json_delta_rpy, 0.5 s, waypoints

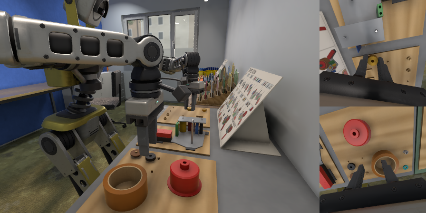R 410 -268 123, 0 0 -100, 1 -100 0, 44. L 457 122 99, 0 0 -100, -92 40 0, 25. Base. Camera 542 -583 323, -29 91 -30, 95 30 -2

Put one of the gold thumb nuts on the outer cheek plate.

{"right": {"position": {"x": -0.1, "y": 0.0, "z": -0.2}}, "left": {"position": {"x": -20.0, "y": -61.9, "z": 2.3}, "rotation": {"roll": 0.5, "pitch": 0.3, "yaw": 9.0}, "grip": 0.00}}
